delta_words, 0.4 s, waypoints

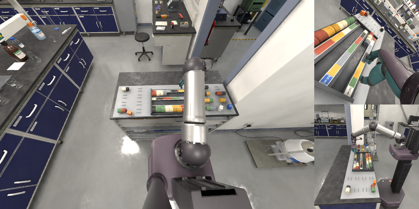R 245 704 600, 0 100 -1, -100 0 -8, 49, tips 15 15 124, 24 79 125, 7 79 125, -10 40 66, -21 39 60. Base. Camera 796, 0 86 51, 100 0 0

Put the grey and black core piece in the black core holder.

R right 88 away 18 cw 39 close 1t500499500i500500500m500500500l500500500
